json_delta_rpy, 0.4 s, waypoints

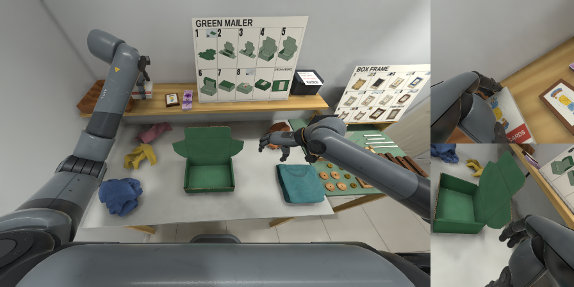R 456 -239 204, 0 0 -100, 60 80 0, 75, tips 17 1 124, 28 92 125, 6 92 125, -17 92 121. L 685 303 365, 3 1 -100, -98 -21 -3, 96, tips 16 12 122, 29 -107 123, 6 -106 124, -18 -106 120. Base. Head 0 53. Camera 124 0 714, 60 0 -80, 0 -100 0

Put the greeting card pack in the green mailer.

{"right": {"position": {"x": 0.0, "y": 0.1, "z": 0.1}, "thumb": {"thumb_x": 0.2, "thumb_y": 0.3, "thumb_z": 0.0}, "index": {"index_x": -0.4, "index_y": 0.3, "index_z": 0.0}, "middle": {"middle_x": 0.0, "middle_y": 0.2, "middle_z": 0.0}, "ring": {"ring_x": 0.2, "ring_y": 0.2, "ring_z": 0.0}}, "left": {"position": {"x": -100.1, "y": -74.2, "z": 4.8}, "rotation": {"roll": -0.3, "pitch": 0.2, "yaw": -26.4}, "grip": 0.90, "thumb": {"thumb_x": 2.4, "thumb_y": -43.4, "thumb_z": 3.4}, "index": {"index_x": -1.9, "index_y": 25.6, "index_z": 5.4}, "middle": {"middle_x": 0.0, "middle_y": 14.6, "middle_z": 0.7}, "ring": {"ring_x": 0.1, "ring_y": 8.6, "ring_z": 1.9}}, "base": {"forward": -0.1, "left": 0.0, "turn_left": 0.0}}
